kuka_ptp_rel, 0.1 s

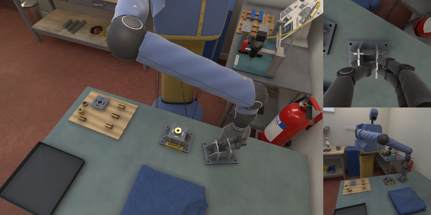R joints 93 3 -112 89 -64 3 83, 713 195 103, 0 8 -100, -6 99 8, 0, tips 0 -12 176, 15 9 178, -15 10 177. Torso joints 836. Camera 1109 -110 941, -58 -2 -81, -4 100 0

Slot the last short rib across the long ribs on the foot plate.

PTP_REL {A1 -0.14, A2 -0.13, A3 -0.49, A4 -0.19, A5 0.50, A6 -0.05, A7 -0.04}
SET_torso({t1 -1.0})
